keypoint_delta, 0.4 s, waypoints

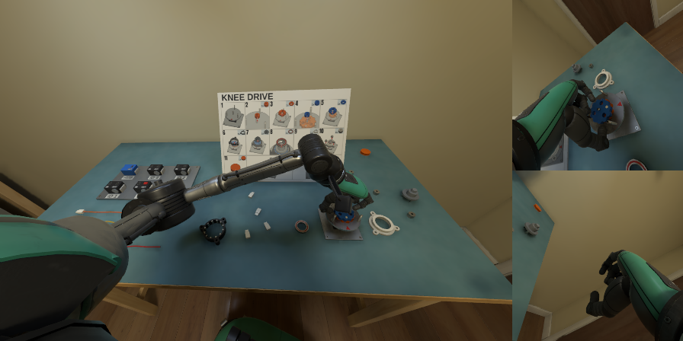R 556 318 120, 54 71 45, 8 -57 82, 22, tips 17 21 107, 17 73 108, 6 44 75, -10 40 66, -22 39 59. L 209 396 260, 1 100 3, -100 2 -9, 34, tips 15 -13 110, 15 -81 111, 7 -43 74, -10 -41 65, -22 -39 58. Base. Head 22 36. Camera 450, -3 68 74, 100 5 0

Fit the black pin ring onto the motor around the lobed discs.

R500501499501499502500498502t500499500i500500500m501500500r500499500l500500500 L495482502494499500503499500t500505507i500495508m500500500r500500501l500500500 B500500500
